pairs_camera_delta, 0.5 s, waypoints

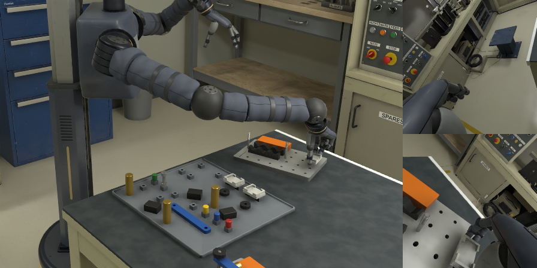R 355 72 1730, -4 91 41, 52 -33 79, 48, tips 15 15 124, 24 79 125, 6 79 125, -10 42 56, -22 42 51. L 76 -346 2133, -3 91 41, -100 -2 -4, 96, tips 15 12 123, 21 -106 124, 4 -106 125, -12 -107 122, -28 -104 102. Base. Camera 802, 3 -91 -41

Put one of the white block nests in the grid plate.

R: position x=-1 y=+4 z=+1 rotation rx=-0.3 ry=+0.3 rz=-0.6 grip=-15 thumb thumb_x=+1 thumb_y=+24 thumb_z=-5 index index_x=-1 index_y=-13 index_z=-2 middle middle_x=+0 middle_y=-13 middle_z=-3 ring ring_x=+0 ring_y=+0 ring_z=+0 little little_x=+0 little_y=+0 little_z=+0 | L: position x=+0 y=+0 z=+0 | base forward=+0 left=+0 turn_left=+0.0
